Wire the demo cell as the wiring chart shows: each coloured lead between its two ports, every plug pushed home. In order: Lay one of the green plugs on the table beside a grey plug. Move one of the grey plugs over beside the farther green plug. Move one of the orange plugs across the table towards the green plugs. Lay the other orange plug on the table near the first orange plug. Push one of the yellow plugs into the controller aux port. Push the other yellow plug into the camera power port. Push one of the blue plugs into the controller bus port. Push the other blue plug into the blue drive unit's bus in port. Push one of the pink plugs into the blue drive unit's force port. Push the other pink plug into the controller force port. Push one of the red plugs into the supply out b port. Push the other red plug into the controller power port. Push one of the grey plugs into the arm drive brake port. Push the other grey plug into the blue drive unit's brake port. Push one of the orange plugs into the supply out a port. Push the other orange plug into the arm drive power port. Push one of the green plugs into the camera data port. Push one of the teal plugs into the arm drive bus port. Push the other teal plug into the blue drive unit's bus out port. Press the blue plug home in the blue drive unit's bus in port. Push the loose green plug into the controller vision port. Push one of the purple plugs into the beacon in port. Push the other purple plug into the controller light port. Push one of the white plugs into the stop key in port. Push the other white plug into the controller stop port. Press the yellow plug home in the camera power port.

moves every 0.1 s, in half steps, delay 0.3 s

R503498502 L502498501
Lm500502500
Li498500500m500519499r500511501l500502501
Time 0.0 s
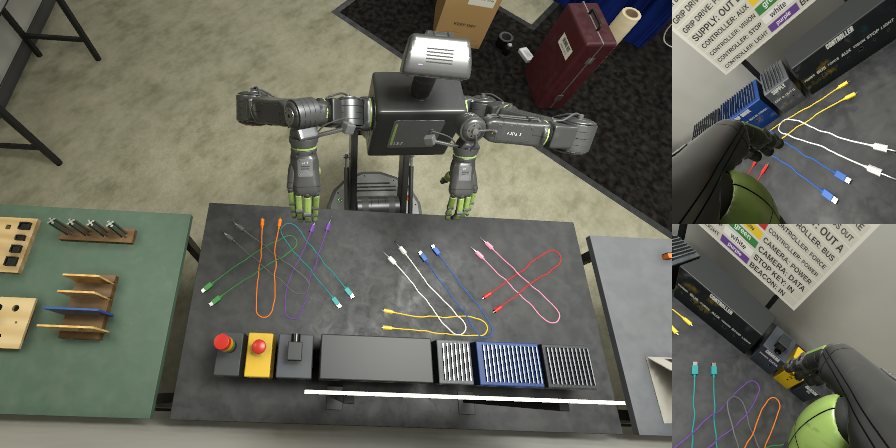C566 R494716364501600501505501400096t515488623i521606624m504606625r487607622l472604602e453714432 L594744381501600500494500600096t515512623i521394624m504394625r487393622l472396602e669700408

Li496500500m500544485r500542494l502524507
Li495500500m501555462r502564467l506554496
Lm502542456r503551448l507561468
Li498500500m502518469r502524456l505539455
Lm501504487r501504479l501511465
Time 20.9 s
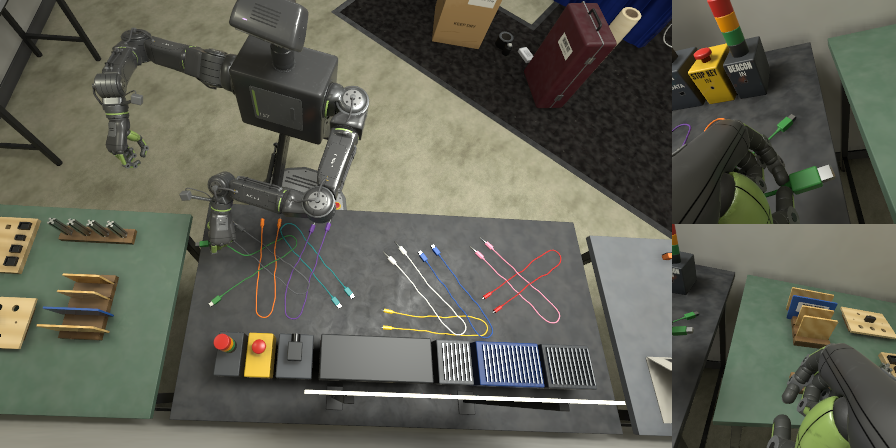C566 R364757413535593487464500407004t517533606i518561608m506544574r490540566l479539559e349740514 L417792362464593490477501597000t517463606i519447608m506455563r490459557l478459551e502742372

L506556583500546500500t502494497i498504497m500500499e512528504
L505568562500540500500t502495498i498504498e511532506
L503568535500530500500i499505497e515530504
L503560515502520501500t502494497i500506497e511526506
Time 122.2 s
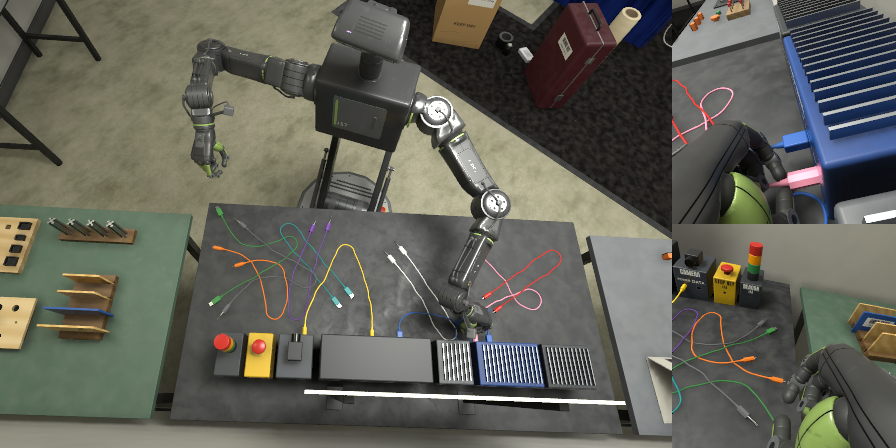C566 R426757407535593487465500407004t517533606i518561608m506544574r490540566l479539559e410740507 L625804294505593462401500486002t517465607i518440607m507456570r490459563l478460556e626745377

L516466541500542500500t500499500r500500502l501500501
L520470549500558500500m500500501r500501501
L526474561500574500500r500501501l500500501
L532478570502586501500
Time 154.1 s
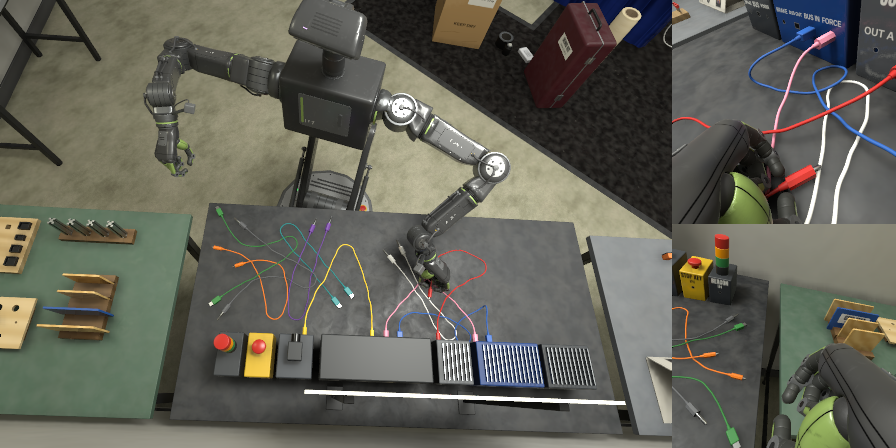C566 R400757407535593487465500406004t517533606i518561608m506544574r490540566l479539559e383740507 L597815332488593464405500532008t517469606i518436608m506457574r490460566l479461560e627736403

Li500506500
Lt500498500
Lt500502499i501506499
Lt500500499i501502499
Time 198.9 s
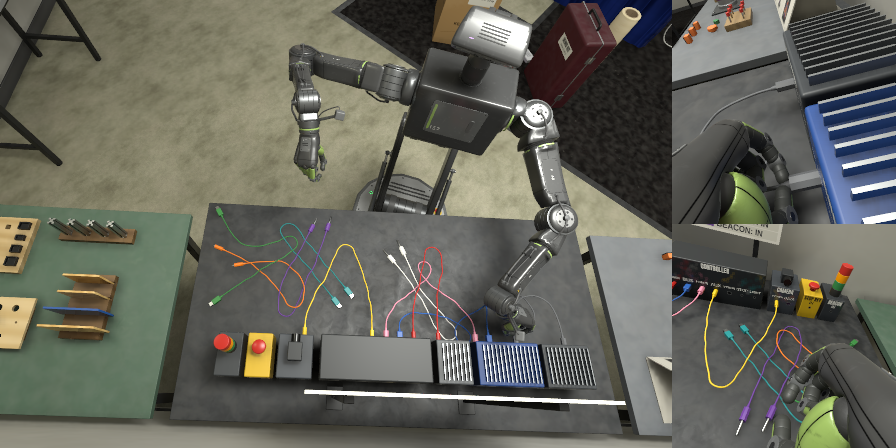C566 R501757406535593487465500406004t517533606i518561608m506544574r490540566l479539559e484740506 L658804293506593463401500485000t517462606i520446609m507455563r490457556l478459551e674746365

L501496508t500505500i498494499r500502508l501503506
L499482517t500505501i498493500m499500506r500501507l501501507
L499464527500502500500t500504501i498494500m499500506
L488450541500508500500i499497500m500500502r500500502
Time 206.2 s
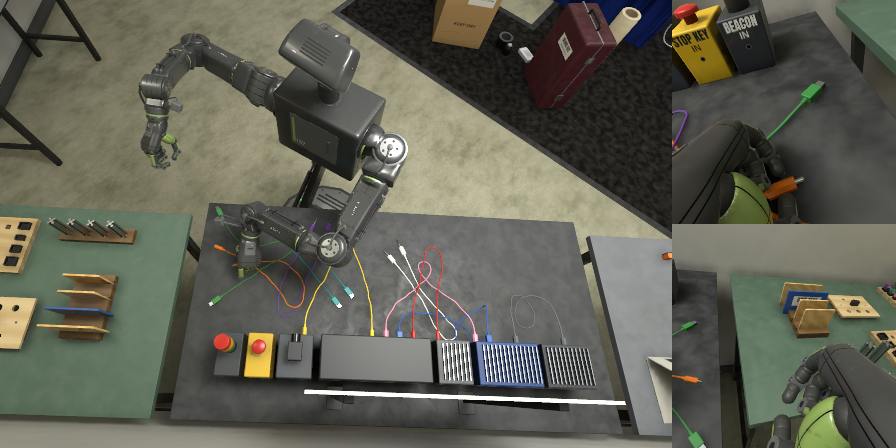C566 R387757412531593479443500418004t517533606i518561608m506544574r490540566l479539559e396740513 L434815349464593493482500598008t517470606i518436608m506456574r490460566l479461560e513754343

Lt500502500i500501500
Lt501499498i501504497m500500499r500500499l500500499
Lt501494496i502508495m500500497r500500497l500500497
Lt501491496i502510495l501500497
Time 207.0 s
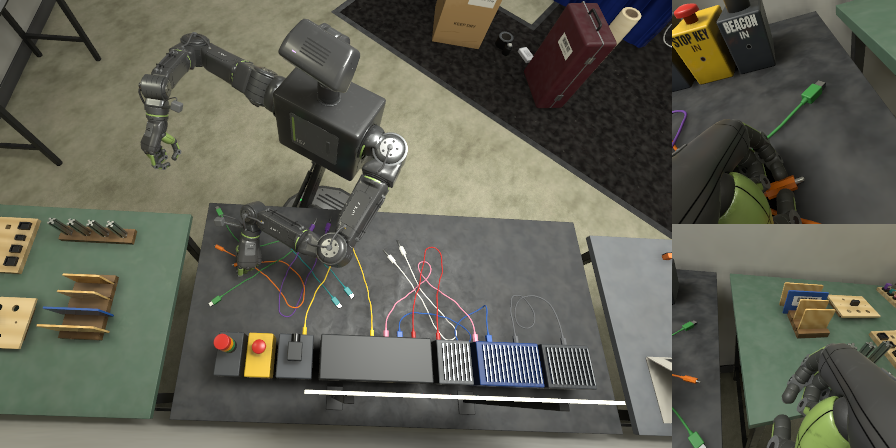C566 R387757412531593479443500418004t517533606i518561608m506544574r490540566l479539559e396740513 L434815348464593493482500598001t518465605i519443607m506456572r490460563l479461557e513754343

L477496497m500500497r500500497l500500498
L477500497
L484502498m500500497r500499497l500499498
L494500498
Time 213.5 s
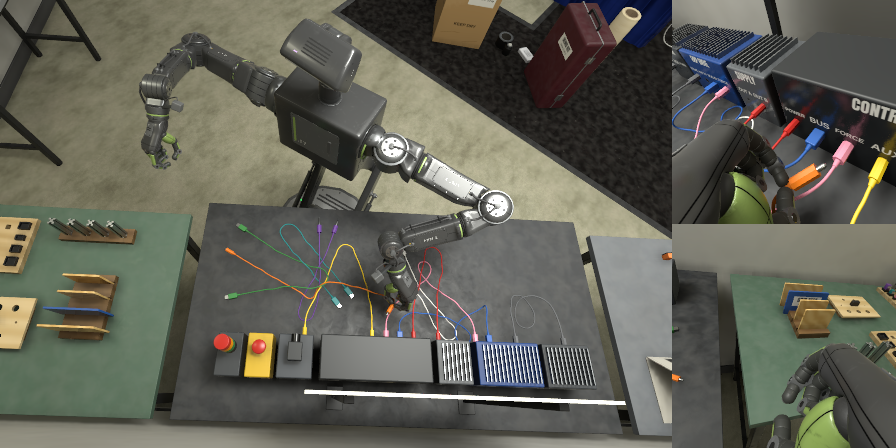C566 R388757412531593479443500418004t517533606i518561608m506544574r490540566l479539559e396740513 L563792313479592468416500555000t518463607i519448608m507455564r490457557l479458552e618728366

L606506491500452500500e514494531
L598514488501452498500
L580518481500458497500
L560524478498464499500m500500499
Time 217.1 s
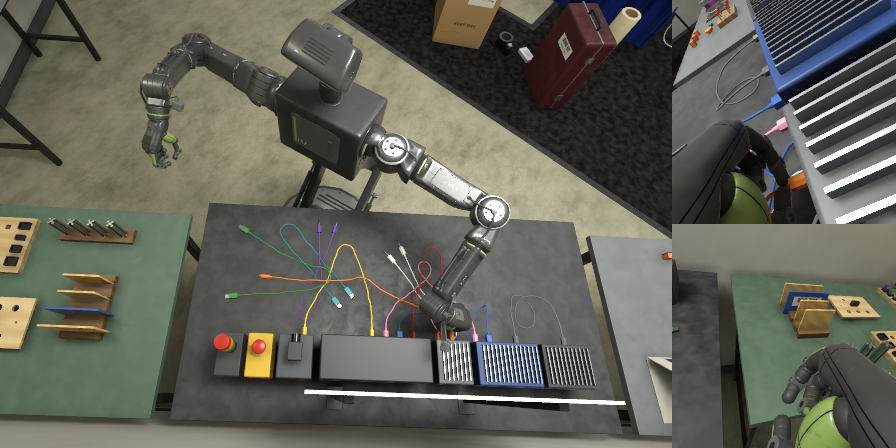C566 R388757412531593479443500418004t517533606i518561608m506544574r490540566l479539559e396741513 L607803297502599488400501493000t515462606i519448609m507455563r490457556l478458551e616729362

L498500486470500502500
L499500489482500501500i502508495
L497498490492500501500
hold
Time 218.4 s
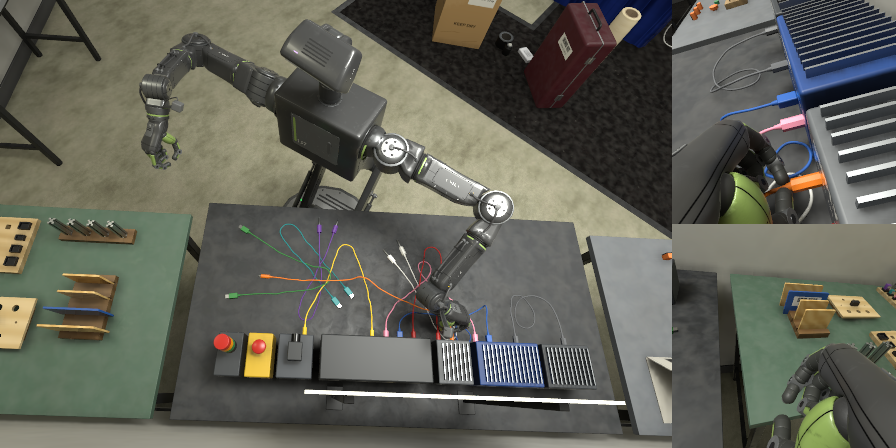C566 R388757412531593479443500418004t517533606i518561608m506544574r490540566l479539559e396741513 L607803296502593464401497486000t517464606i519445607m507456569r490458560l478460555e619728366

L418452530500532500500
L392466522500540497500
L373480513500544497500
L367490505500544500500
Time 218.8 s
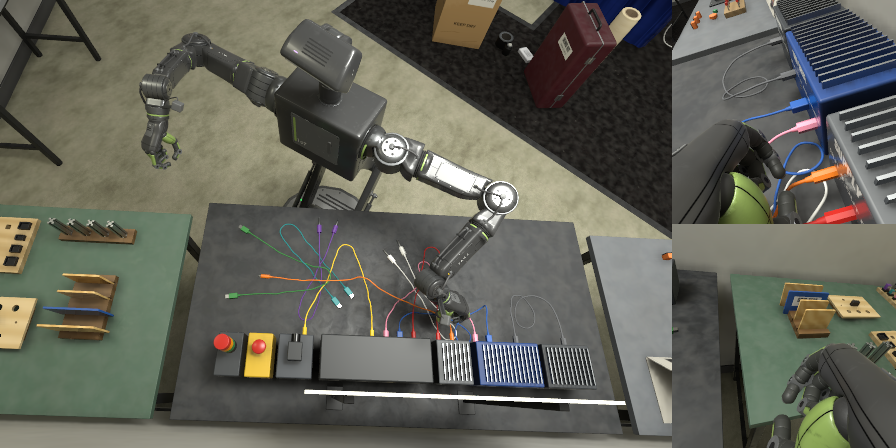C566 R388757412531593479443500418004t517533606i518561608m506544574r490540566l479539559e396741513 L601793302499593464400497493005t518467607i518438608m507457574r490460565l479461559e622726372

L364496503500544500500
L365500504500544500500e454516432
L364500508500546500500e447512431
L364500516500546500500e440512433
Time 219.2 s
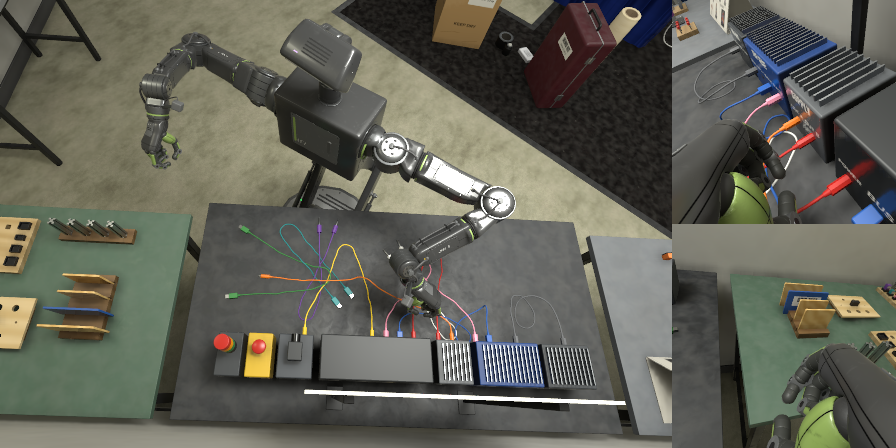C566 R388757412531593479443500418004t517533606i518561608m506544574r490540566l479539559e396741513 L575788305489593465403498525004t518467607i518438608m507457574r490460566l479461559e618727366

L366502525498546499500e434516436
L369502532499546502500e431512442
L371502539499546502500
L373504546499544502500
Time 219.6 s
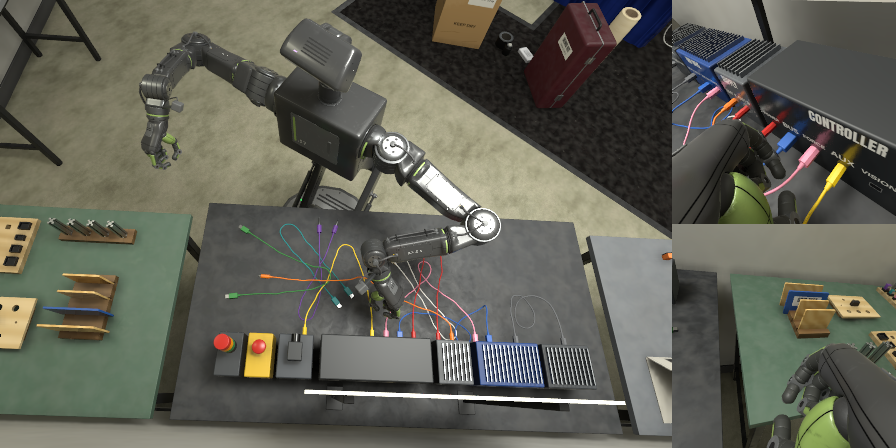C566 R388757412531593479443500418004t517533606i518561608m506544574r490540566l479539559e396740513 L545789307479593471417498555004t518467607i518438608m507457574r490460566l479461559e607731351

L375506553500546500500
L379504558500546500500e409516460
L381504559499544502500e406510465
L381506559499544502500e404510471
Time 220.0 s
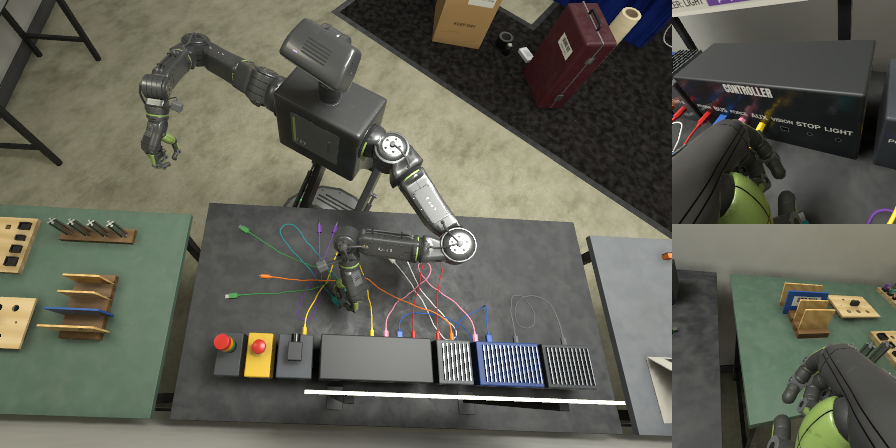C566 R387757412531593479443500418004t517533606i518561608m506544574r490540566l479539559e396740513 L516790316470593479440499580004t518467607i518438608m507457574r490460566l479461559e590734338

L383514559499546502500e404514481
L389522555499544502500e410518488
L405536548499540502500e427524496
L424550539500534503500e442530503
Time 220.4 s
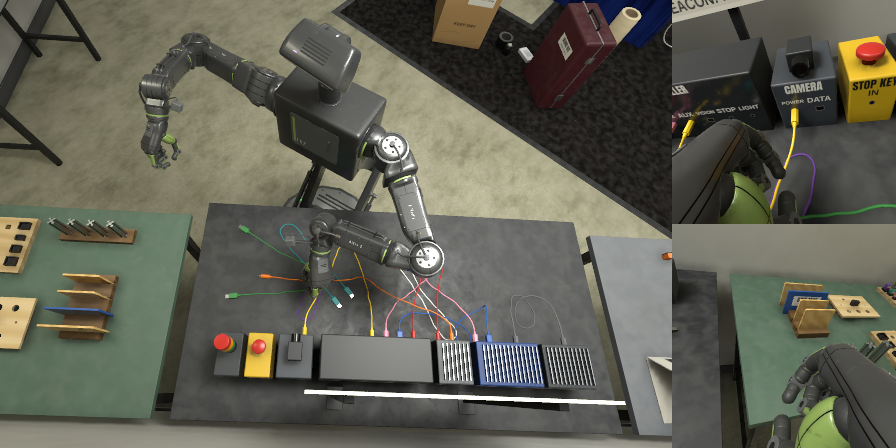C566 R387757412531593479443500418004t517533606i518561608m506544574r490540566l479539559e396740513 L490791328465593489470500595004t518467607i518438608m507457574r490460566l479461559e569737331

L456560524502522501500e464534507
L481560511500510500500e484536508
L496536502e498520503
L503514500
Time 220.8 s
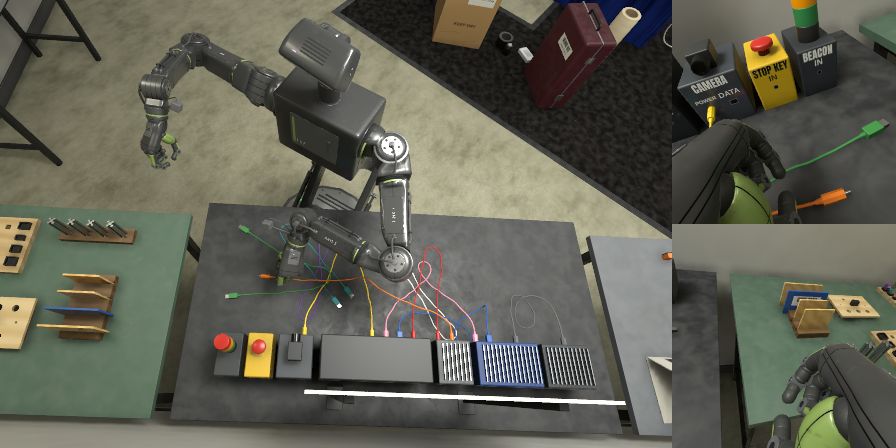C566 R387757412531593479443500418004t517533606i518561608m506544574r490540566l479539559e396740513 L468799339463593500500500600004t518467607i518438608m507457574r490460566l479461559e552742329

hold
hold
hold
hold
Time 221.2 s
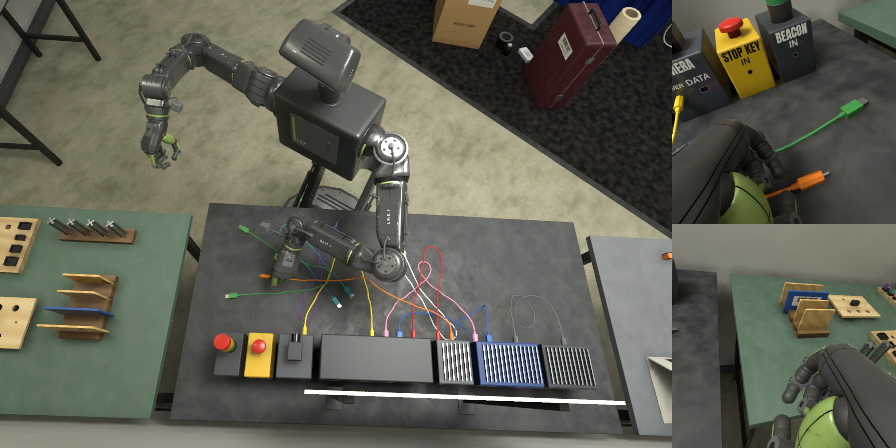C566 R387757412531593479443500418004t517533606i518561608m506544574r490540566l479539559e396740513 L465808341463593502505500600004t518467607i518438608m507457574r490460566l479461559e549747330

L506498499
L507496501
hold
hold
hold
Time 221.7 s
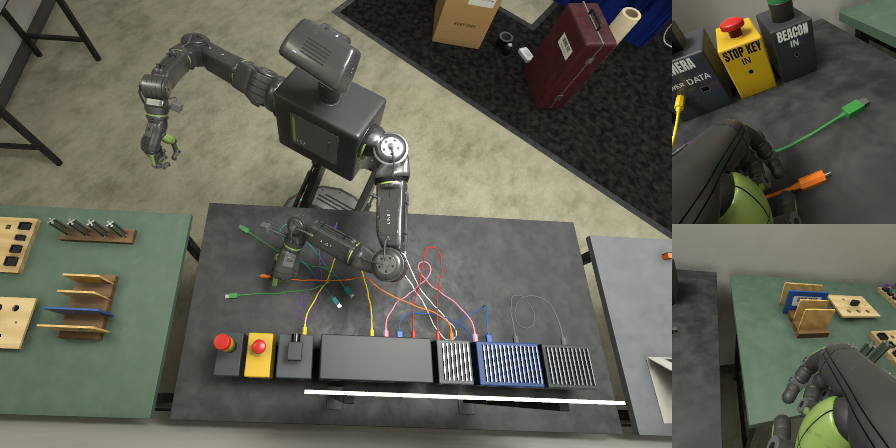C566 R387757412531593479443500418004t517533606i518561608m506544574r490540566l479539559e396740513 L465808341463593502504500600004t518467607i518438608m507457574r490460566l479461559e549747330

L491514493500502500500
L481530485
L487536490
L497530498
L503518500
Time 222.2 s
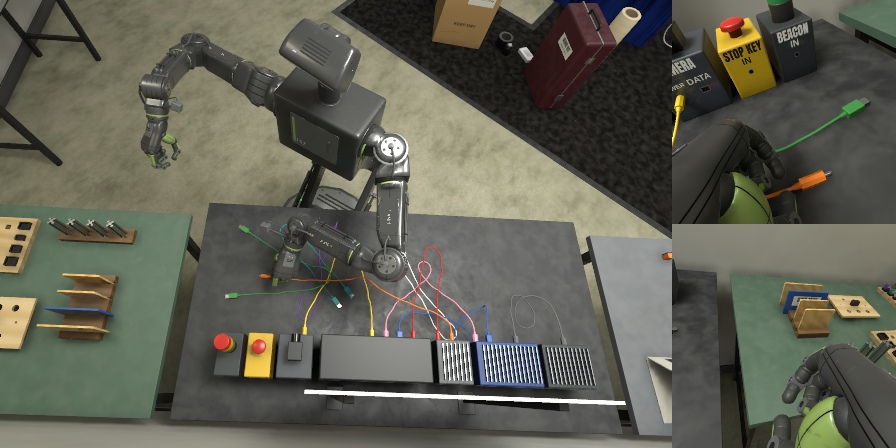C566 R387757412531593479443500418004t517533606i518561608m506544574r490540566l479539559e396740513 L464809340463593502505500600004t518467607i518438608m507457574r490460566l479461559e549747330

hold
hold
hold
Lt500496500i501505500
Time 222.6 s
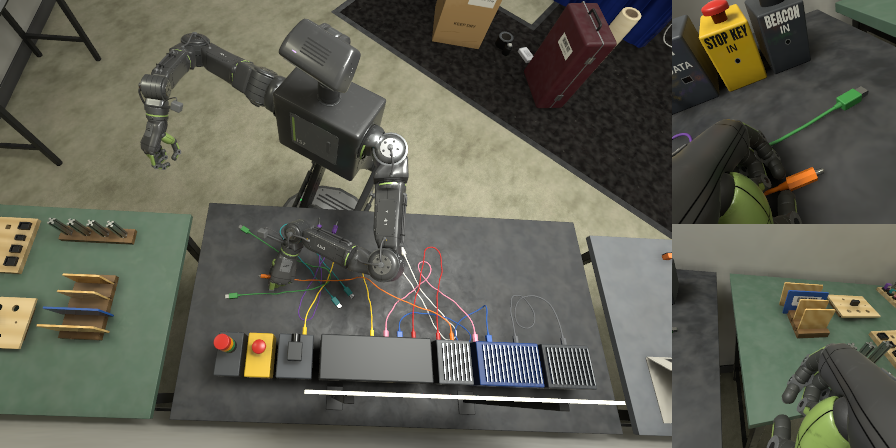C566 R387757412531593479443500418004t517533606i518561608m506544574r490540566l479539559e396740513 L462815339463593502505500600004t518467607i518439608m507457574r490460566l479461559e548751331

hold
Li501505500
L502500501i500505500
Lt499501499i500502499
Lt500498497i501504497m500500498r500500498l500500498
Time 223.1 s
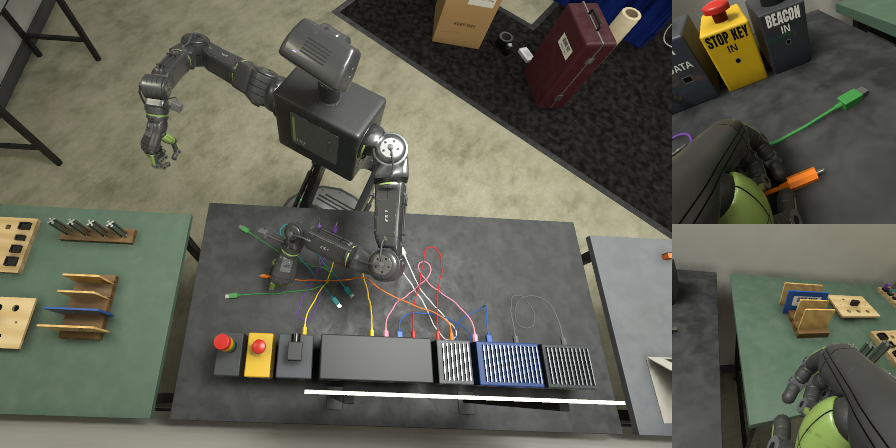C566 R387757412531593479443500418004t517533606i518561608m506544574r490540566l479539559e396740513 L463815339463593502505500600000t518464606i519442608m507457574r490460566l479461559e548751332

Lt501494495i502507495m500500497r500500497
Lt501495497i501504497m500500497l501500497
L502496501t500498499i500502499m500500497r500500497
L502490501m500500497r500500497l501499498e501490496
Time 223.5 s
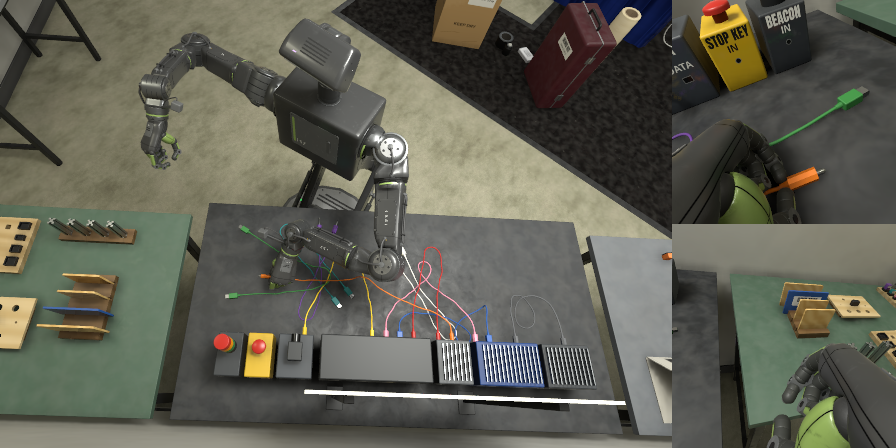C566 R387757412531593479443500418004t517533606i518561608m506544574r490540566l479539559e396740513 L463815339463593502505500600000t518464606i519444607m507457574r490460566l479461559e548751332

L503478500m500500497l500500498e501486496
L503460500t500496499i500503499m500500497r500500497l500500498e502478494
L508446499500494500500m500500497l500500498e503474492
L521438496500478500500m500500497r500499497l500499498e498476493
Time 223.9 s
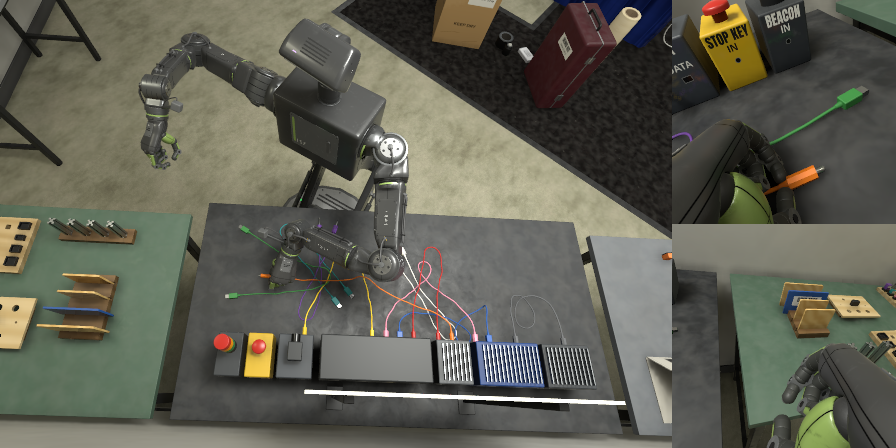C566 R387757412531593479443500418004t517533606i518561608m506544574r490540566l479539559e396740513 L463815339463593502505500600000t518464605i519445607m507457570r490460562l479461556e548750331

L535436491500464500500i501504499l500499498e496480495
L557438486500454500500m500499498e509482495
L580448479500450500500t501495498i501505498r500499498l500499499e528486496
L598462475500450500500t501494497i501506497m500499498l500499499e547490498
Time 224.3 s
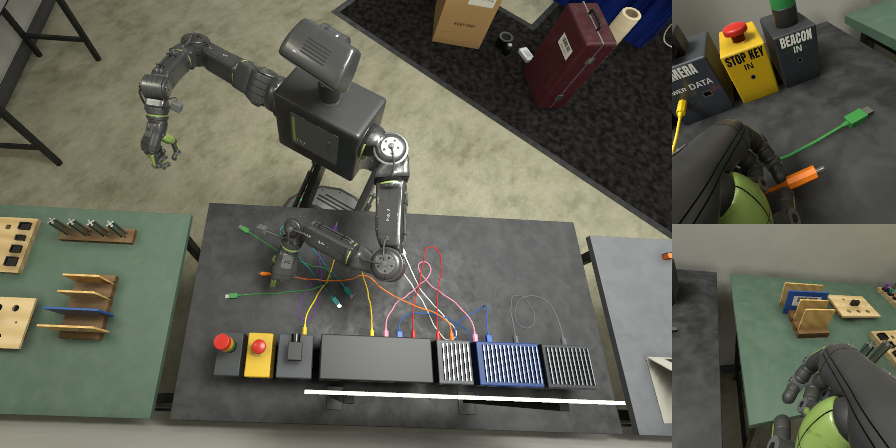C566 R387757412531593479443500418004t517533606i518561608m506544574r490540566l479539559e396740513 L464805338463593499498500600000t518464606i519444607m507456566r490460559l479460553e548746330

L606476471500452500500t500492496i501508496e560494501
L610490469500456500500t501491495i502509495r499499499e571498507
L610498469500458500500t501490495e577500512
L611498468500460500500i501509495e583494517
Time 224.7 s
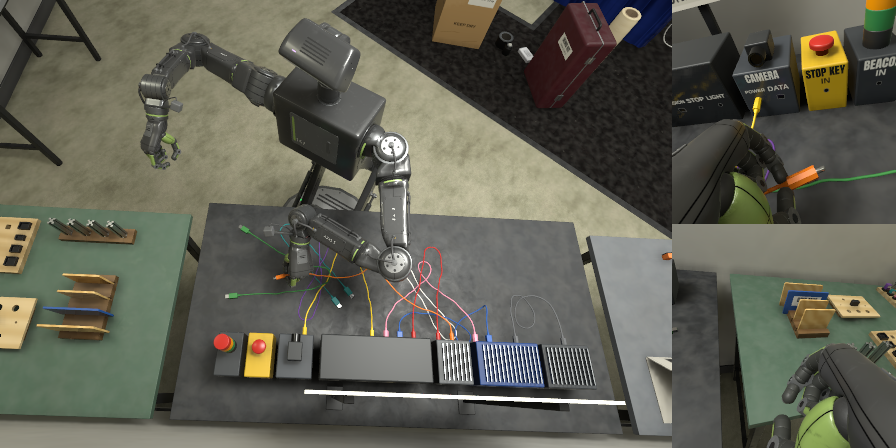C566 R387757412531593479443500418004t517533606i518561608m506544574r490540566l479539559e396740513 L480793334465593486464500593000t518464606i519445608m507455564r490458557l478459552e554742329

L611500468501464498500e586490524
L613500469501466498500t501493497i500507496e593484530
L613498469500468500500t501495498i501504498r500499499l500500499e595482538
L613500469500470500500t501496498r500499500e592476544
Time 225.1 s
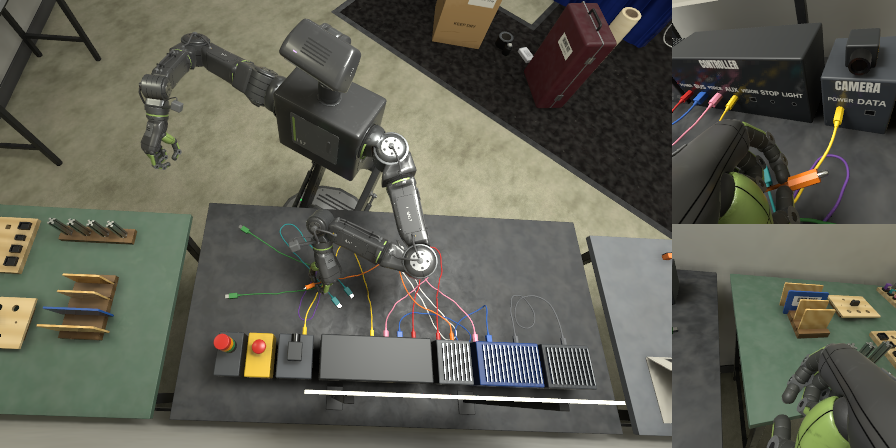C566 R387757412531593479443500418004t517533606i518561608m506544574r490540566l479539559e396740513 L503792327470592476437500578000t518462606i521447607m507455563r490458556l478458551e571742332

L611500468498472499500
L611498468498474499500l501500501
L613498469500476500500m500500501
L613498472500478500500
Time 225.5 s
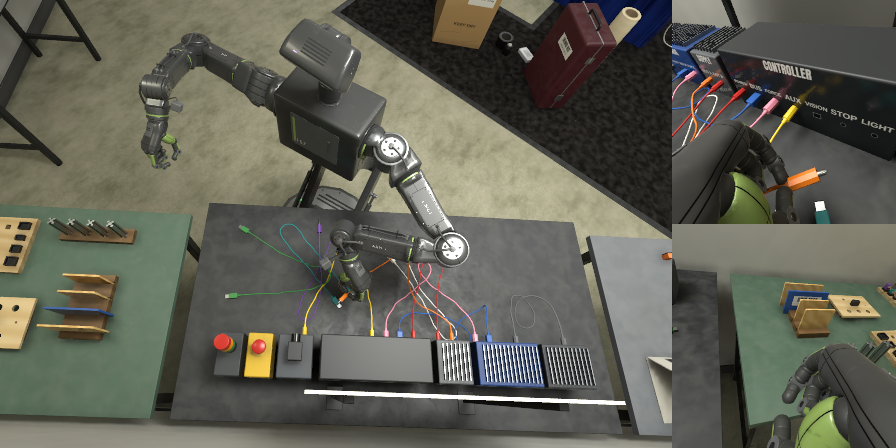C566 R387757412531593479443500418004t517533606i518561608m506544574r490540566l479539559e396740513 L528792320477593470420499560000t517463606i519447608m507455563r490457556l478458551e592737340

L615498476500478500500
L614498480500478500500
L615498483500480500500
L615498486498482499500
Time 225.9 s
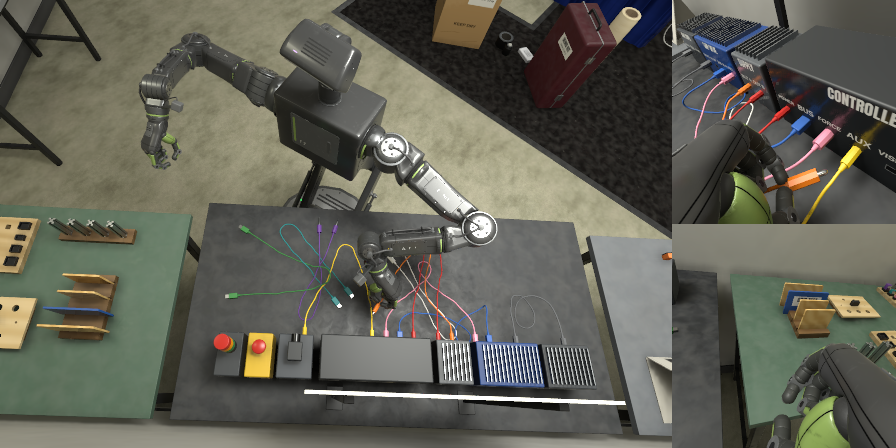C566 R387757412531593479443500418004t517533606i518561608m506544574r490540566l479539559e396740513 L552792313483593466410500545000t517463606i519447608m507455563r490457556l478458551e609732354

L616498491498482499500
L615498496501484498500e532480570
L616498497500484500500
L615498498500484500500
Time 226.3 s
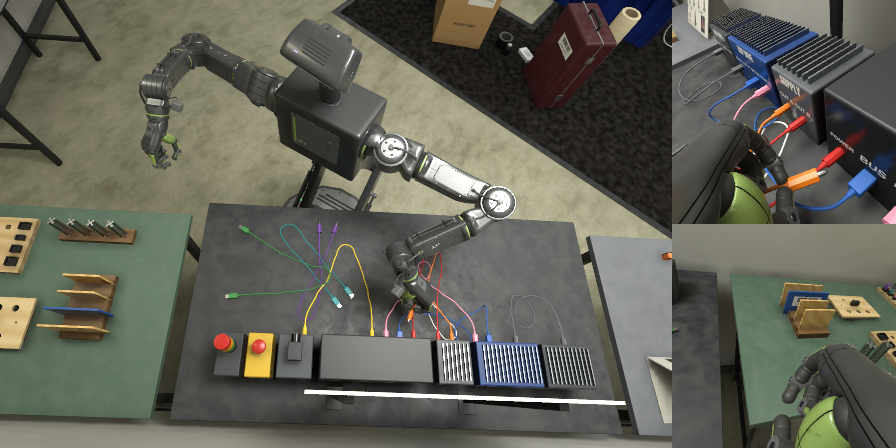C566 R388757412531593479443500418004t517533606i518561608m506544574r490540566l479539559e396740513 L578792309488593464405500531000t517463606i519447608m507455564r490457556l478458551e621725370

L616498501500486500500t501495498
L616496501498486499500
L616498501498486499500i501505497m500500499
L614498503500486500500t501494497i501506497e506494535
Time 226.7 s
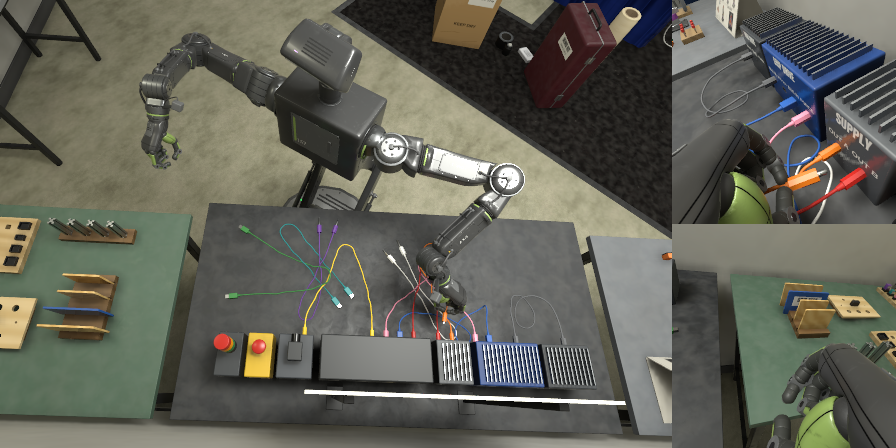C566 R388757412531593479443500418004t517533606i518561608m506544574r490540566l479539559e396740513 L603792308493593463402500519000t517463606i519447608m507455564r490457556l478458551e626721385

L614498503500488500500t501493496i501507496e505498532
L614498500500488500500t501492496i501508496
L614498500500488497500t501491495i501508495
L614500497500490497500t501490495i502509495l500500499
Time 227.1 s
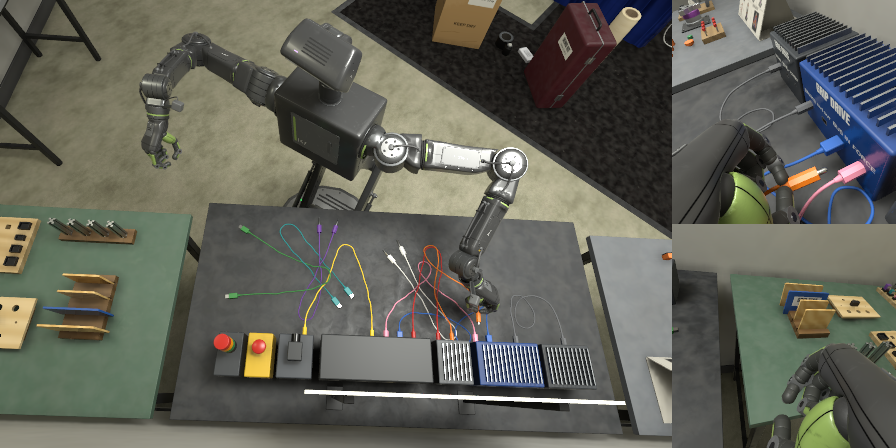C566 R388757412531593479443500418004t517533606i518561608m506544574r490540566l479539559e396740513 L628792309496593462400500509000t517463606i519447608m507455563r490457556l478458551e628718394

L613506494500490500500
L605516485500490500500
L591526477500490497500
L557536469
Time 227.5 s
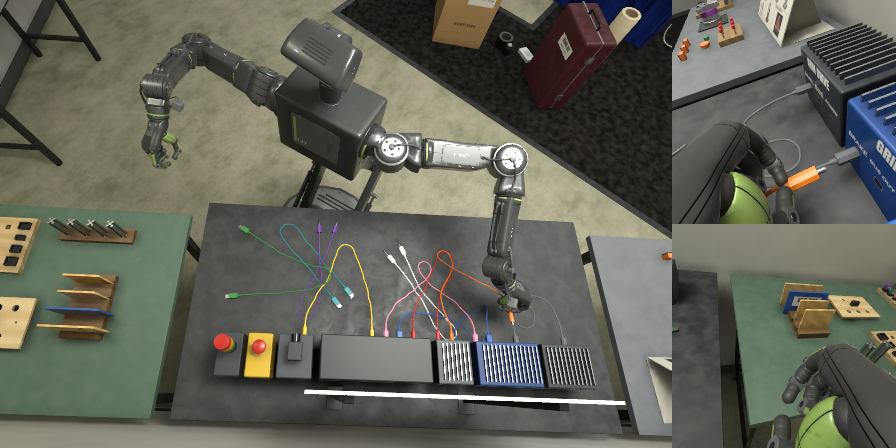C566 R388757412531593479443500418004t517533606i518561608m506544574r490540566l479539559e396740513 L654792309500593462400500501000t517462606i519447608m507455563r490457556l478458551e629717396

L524540466
L506526476
hold
Lt501491496i501508496
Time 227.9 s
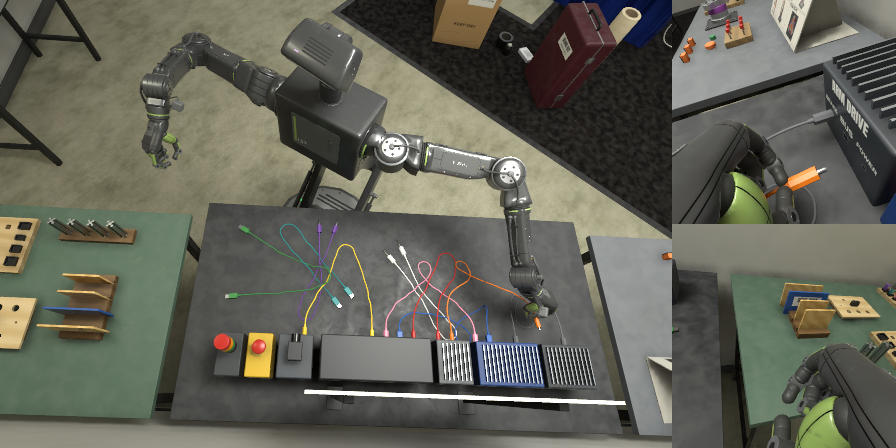C566 R388757412531593479443500418004t517533606i518561608m506544574r490540566l479539559e396740513 L674798305502593463400500494000t517462606i519447608m507455563r490457556l478458551e627721387

Lt501494497i501505497r500500499
Lt501495498i501504498
Ll500500501
L494498498r500500501
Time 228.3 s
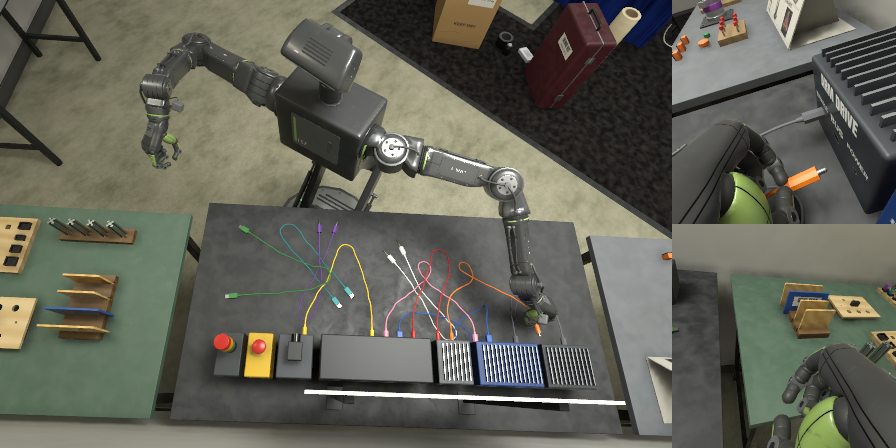C566 R388757412531593479443500418004t517533606i518561608m506544574r490540566l479539559e396740513 L675802302502593462400500494000t517462606i519447608m507455563r490457556l478458550e626723383

L491500498i501505497m500500501
hold
hold
hold
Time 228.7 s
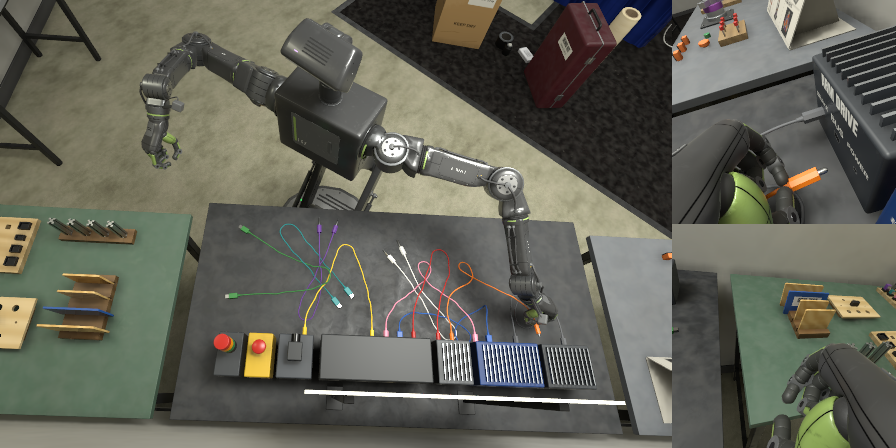C566 R388757412531593479443500418004t517533606i518561608m506544574r490540566l479539559e396740513 L675802302502593463400500494000t517463607i519447608m507455563r490457556l478458551e626723383

L499500492507502501500
L499502482517502501500
L498504476521504499500
L497502478521504499500
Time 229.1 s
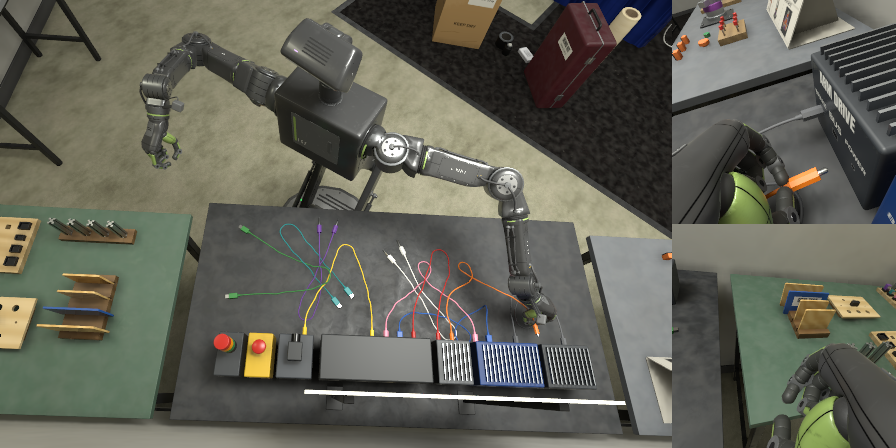C566 R388757412531593479443500418004t517533606i518561608m506544574r490540566l479539559e396740513 L674802302502593463400500494000t517463607i519447608m507455564r490457557l478458551e626723382

L498500480
L496498482
L496498482
L498496483
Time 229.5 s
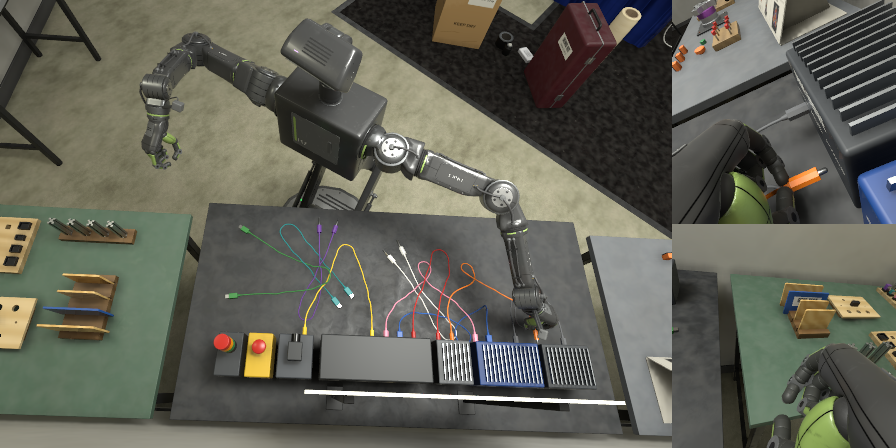C566 R388757412531593479443500418004t517533606i518561608m506544574r490540566l479539559e396740513 L674803298502597477400501497000t517463607i519447608m507455564r490457557l478458551e623725374

L497496488
Lt502494497i501506497l501500500
Lt502493496i501507496m500500499r500500499
Lt502492495i501508495
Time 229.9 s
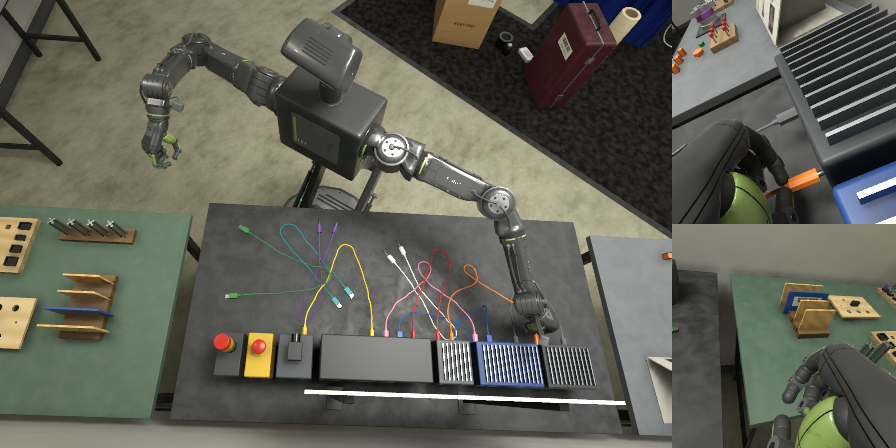C566 R388757412531593479443500418004t517533606i518561608m506544574r490540566l479539559e396740513 L675803295502597478400501497000t517463607i519447608m507455564r490457557l478458551e621727370

Lt502491495
L492498491497490500500i502509495
L489498489492480501500i502508495
L488498483486484502500
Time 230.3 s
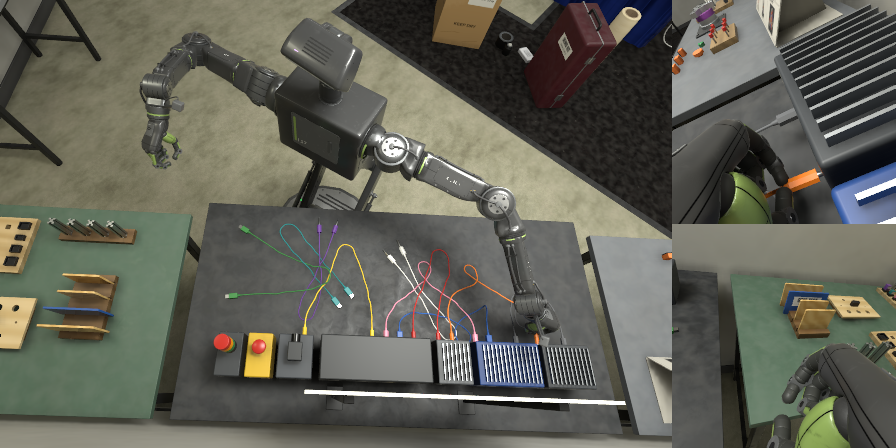C566 R388757412531593479443500418004t517533606i518561608m506544574r490540566l479539559e396740513 L675803295502597477400501497000t516463607i519447608m507455563r490457556l478458551e620727369

L490498480483492502500t502492496
L490498480482498501500
L489500481482500501500i499508496
hold
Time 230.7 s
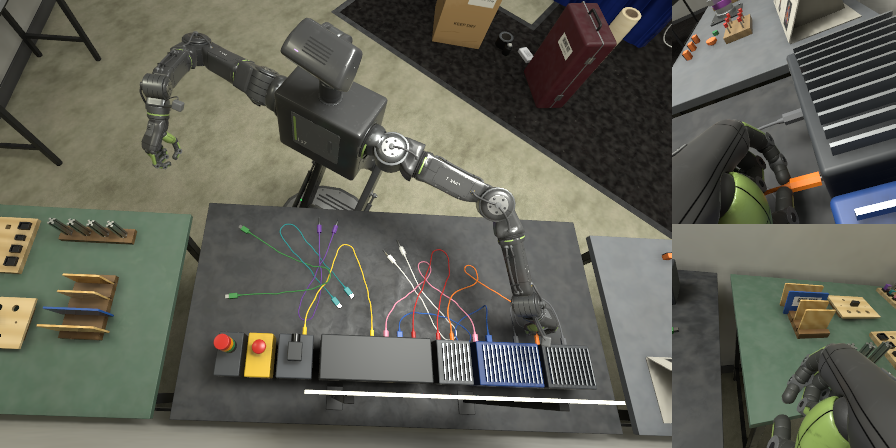C566 R388757412531593479443500418004t517533606i518561608m506544574r490540566l479539559e396740513 L674803294505596472401500485000t517463607i521447608m507455563r490457556l478458551e620727369

hold
hold
hold
L489500491t503493496
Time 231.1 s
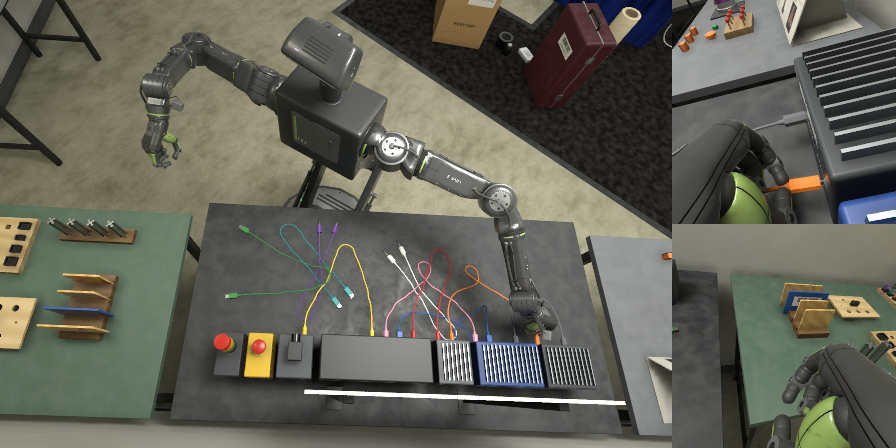C566 R388757412531593479443500418004t517533606i518561608m506544574r490540566l479539559e396740513 L674803294505593463401499484000t515462607i519447608m507455563r490457556l478458551e621726371

L488500496i501507496
L489498489
L488494480
L484496478
L483500479
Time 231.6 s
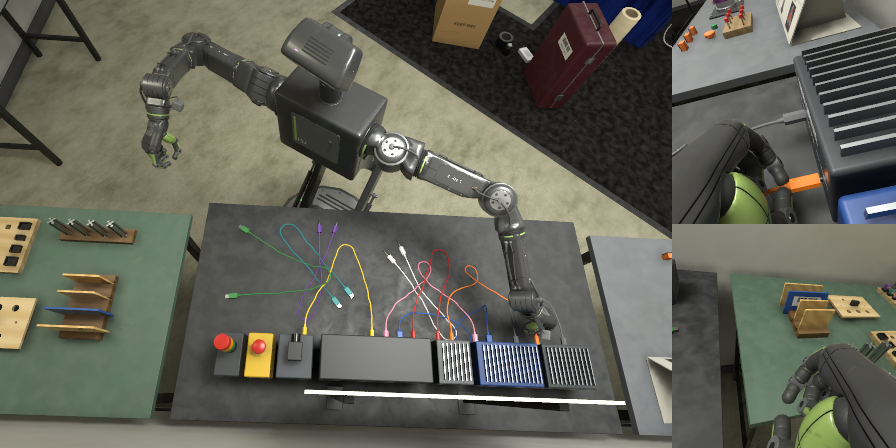C566 R388757412531593479443500418004t517533606i518561608m506544574r490540566l479539559e396740513 L674803294505593463401499485000t516462607i519447608m507455563r490457556l478458551e622726372

L485502481
L489504481
L492504481
L495504481
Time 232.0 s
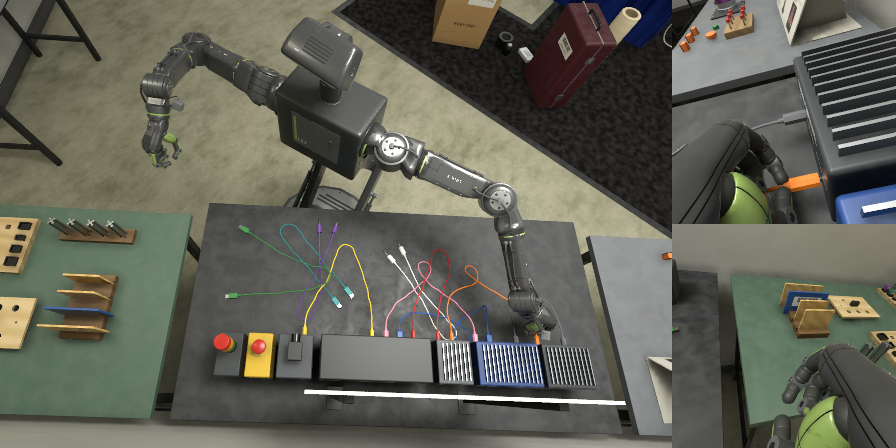C566 R388757412531593479443500418004t517533606i518561608m506544574r490540566l479539559e396740513 L673803294505593463401499484000t516462606i519446608m507455563r490457556l478458551e621726371

L496500482
L495496486
L490494487
L487496487
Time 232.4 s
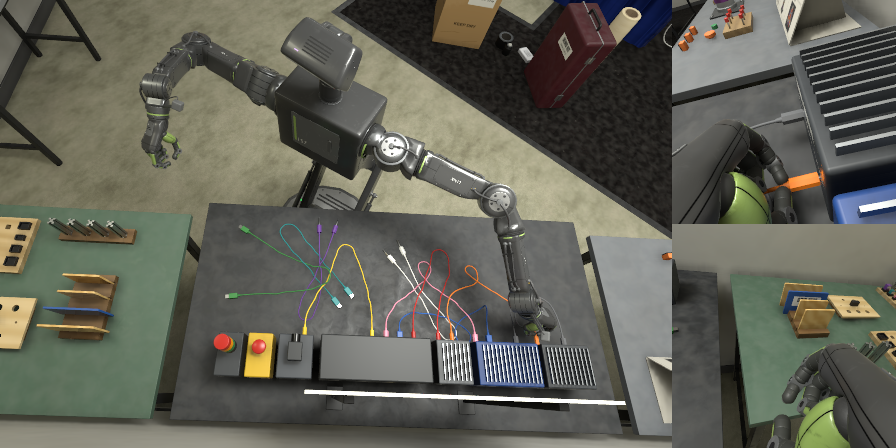C566 R388757412531593479443500418004t517533606i518561608m506544574r490540566l479539559e396740513 L674803293505593463401499484000t516462606i519446608m507455563r490457556l478458551e621727370

hold
hold
L492498494
L496498502t502496497i501505497m500500502r500501502l500501501
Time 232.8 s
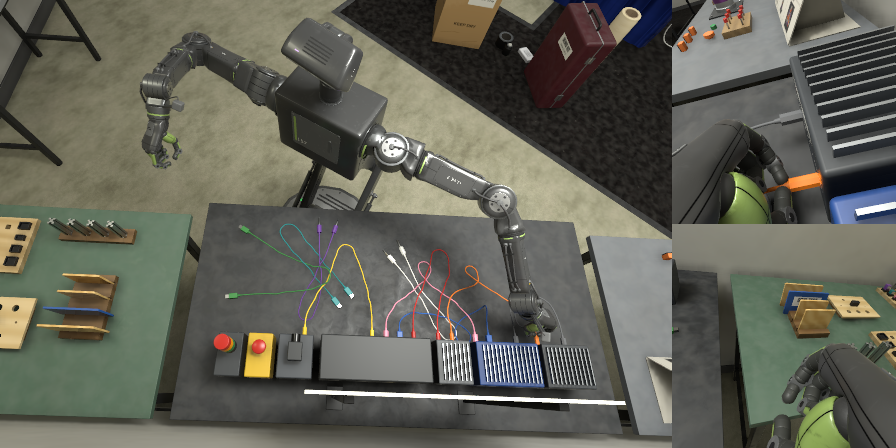C566 R388757412531593479443500418004t517533606i518561608m506544574r490540566l479539559e396740513 L674803293505593463401499484000t516462606i519446608m507455563r490457556l478458551e621726371

L498498503t502501499i500498498m500502507r500504504l501503503
L498494506t501505501i499494500m499501508r500502508l501502505
L497480513t501506501i499493500r500501507
L494464524500502500500m500500503r500500505l500500503e520490543
